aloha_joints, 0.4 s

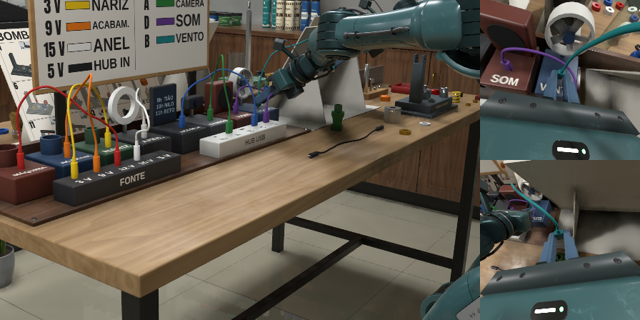R joints 107 70 -115 117 -125 36 48, 548 -259 181, 75 27 -60, 34 -94 0, 16. L joints 82 -13 -104 45 -142 57 83, 677 -99 83, 80 0 -60, 0 -100 0, 12. Torso joints 355. Base. Camera -235 1259 385, 56 -78 -27, -81 -59 3
[1.425, -0.230, -1.817, 0.785, -2.480, 0.989, 1.443, 0.11, 1.872, 1.213, -2.001, 2.040, -2.189, 0.627, 0.836, 0.14, 0.355, 0.000, 0.000, 0.000]

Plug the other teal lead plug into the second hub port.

[1.397, -0.242, -1.829, 0.757, -2.494, 0.969, 1.453, 0.00, 1.871, 1.213, -2.002, 2.036, -2.186, 0.623, 0.832, 0.00, 0.355, 0.000, 0.000, 0.000]
